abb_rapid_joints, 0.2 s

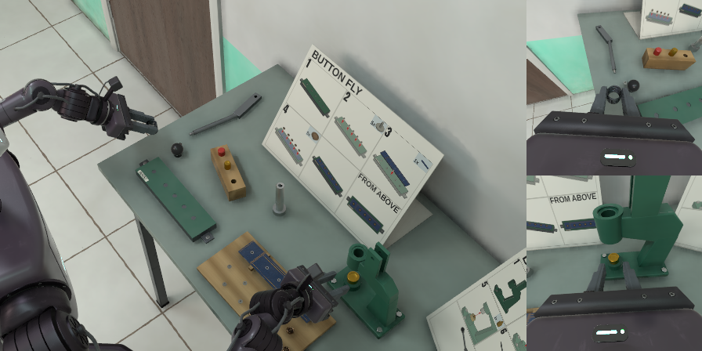R joints 15 42 -31 104 -12 -40 -127, 628 -196 79, 84 15 -53, 17 -98 0, 31. L joints -38 39 34 120 -44 -18 -128, 450 399 76, 77 -14 -63, -18 -98 0, 26. Torso joints 712. Base. Camera 165 -725 1388, 28 52 -80, 88 -47 0
T_ROB_R: MoveAbsJ [14.7,41.6,-31.0,103.7,-11.5,-39.7,-127.1], vmax, fine, tool0;
T_ROB_R: g_MoveTo 31.5;
T_ROB_L: MoveAbsJ [-37.6,38.5,34.5,119.8,-44.3,-18.2,-127.5], vmax, fine, tool0;
T_ROB_L: g_MoveTo 26.1;
Set_torso [711.6];
Set_base [0.0,0.0,0.0];

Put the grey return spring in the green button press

T_ROB_R: MoveAbsJ [9.7,45.3,-27.3,108.2,-13.2,-40.7,-124.0], vmax, fine, tool0;
T_ROB_L: MoveAbsJ [-34.9,40.0,30.6,121.7,-44.3,-20.8,-125.9], vmax, fine, tool0;
T_ROB_L: g_MoveTo 0.0;
